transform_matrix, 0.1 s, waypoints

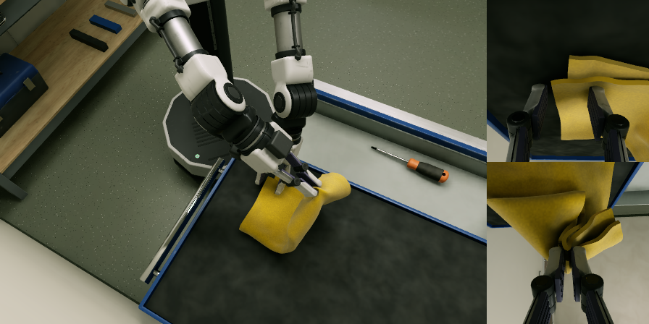R 836 47 1148, 55 56 -62, -71 71 0, 7. L 734 9 983, 29 -32 -90, 74 67 0, 39. Camera 1087 -117 1766, -47 9 -88, 28 96 -5
right matrix: -0.437 -0.709 0.554 0.836 -0.434 0.705 0.560 0.047 -0.788 0.004 -0.616 1.148; gripper: 0.007
left matrix: -0.605 0.742 0.289 0.734 0.671 0.671 -0.316 0.009 -0.429 0.003 -0.904 0.983; gripper: 0.039

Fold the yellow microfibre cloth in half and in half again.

right matrix: -0.438 -0.704 0.559 0.837 -0.431 0.710 0.557 0.047 -0.789 0.003 -0.614 1.147
left matrix: -0.607 0.739 0.291 0.737 0.668 0.673 -0.317 0.012 -0.431 0.002 -0.902 0.984; gripper: 0.025
